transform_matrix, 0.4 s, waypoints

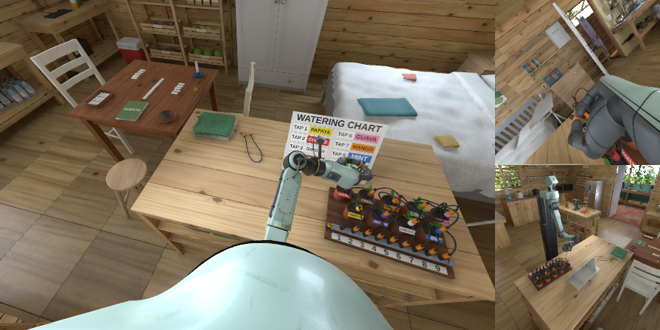R 639 -283 1090, 69 -68 -24, -70 -71 0, 1, tips 23 42 129, 24 68 131, 8 54 76, -14 52 67. Base. Camera 102 18 1673, 59 15 -79, 25 -97 0
matrix: 0.173 -0.699 0.694 0.639 -0.168 -0.715 -0.679 -0.283 0.971 0.001 -0.241 1.090; gripper: 0.001; thumb: 0.023 0.042 0.129; index: 0.024 0.068 0.131; middle: 0.008 0.054 0.076; ring: -0.014 0.052 0.067
base: 0.000 0.000 0.000

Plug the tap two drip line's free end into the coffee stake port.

matrix: 0.129 -0.693 0.709 0.649 -0.129 -0.721 -0.681 -0.303 0.983 -0.003 -0.182 1.089; gripper: 0.000; thumb: 0.023 0.047 0.126; index: 0.025 0.064 0.128
